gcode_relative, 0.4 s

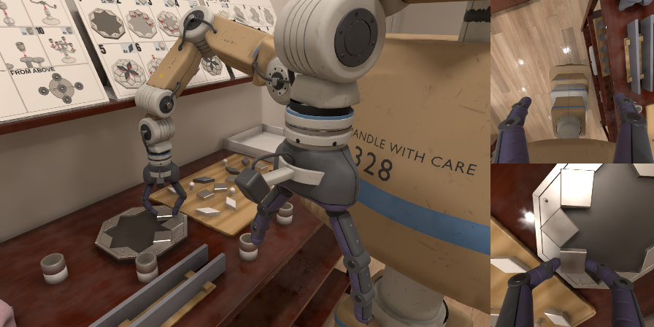R 187 -584 798, 0 0 -100, 86 -50 0, 37, tips 0 -26 146, 0 27 146. L 283 -32 1032, 0 0 -100, 0 -100 0, 126, tips 0 75 146, 0 -74 147. Base. Camera 513 140 1276, -59 -70 -40, -77 64 1

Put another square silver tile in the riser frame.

T1 G91 G1 X0.0 Y0.0 Z0.0 A0.0 B0.0 C0.0 S39.1
T1 M100 (thumb) 0.0 -8.9 2.1
T1 M100 (index) 0.0 12.9 2.9
